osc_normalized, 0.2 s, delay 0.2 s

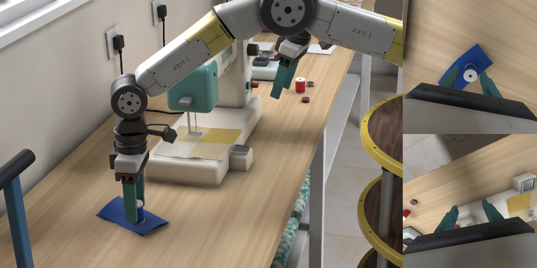R 511 -82 934, 30 -4 -95, 14 99 0, 64. L 720 417 836, 5 1 -100, -18 98 0, 56. Camera 146 1533 1586, 31 -85 -42, -95 -32 -6

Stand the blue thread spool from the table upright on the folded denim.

[0.000, 0.000, 0.000, 0.000, 0.000, 0.000, -0.17, -0.044, -0.021, 0.166, 0.000, 0.000, 0.000, -0.01]
